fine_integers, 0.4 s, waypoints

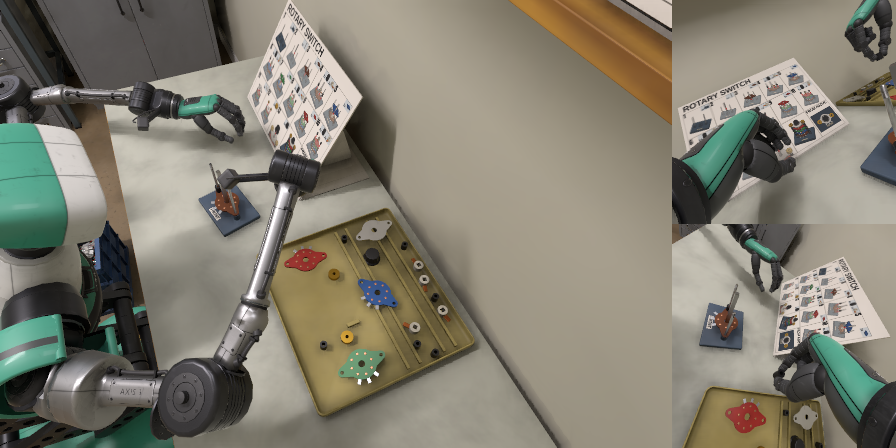R 595 -78 150, 0 0 -100, 33 94 0, 1, tips 16 37 124, 16 60 125, 6 45 62, -10 43 56, -22 42 51. L 569 224 79, 51 -43 -75, -75 22 -63, 20, tips 15 -30 124, 21 -64 125, 4 -65 125, -12 -65 122, -27 -67 109. Base. Camera 432 -577 806, 27 51 -82, 89 -45 2
59502,-7763,15010,5317,30939,21,79,1561,3665,12392,1582,5964,12519,642,4524,6235,-999,4308,5624,-2182,4183,5099,56908,22382,7929,-15517,22968,-10156,1969,1478,-2952,12430,2097,-6385,12524,406,-6457,12490,-1244,-6498,12166,-2736,-6707,10932,0,0,0

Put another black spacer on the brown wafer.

52899,-578,16899,8841,30141,-21,0,1626,4701,12029,1705,4877,12202,639,4525,6224,-1010,4332,5619,-2117,4101,5142,56928,22389,7808,-15543,22978,-10140,2001,1482,-2931,12435,2096,-6401,12529,409,-6410,12491,-1246,-6518,12169,-2732,-6704,10934,3,-2,-1
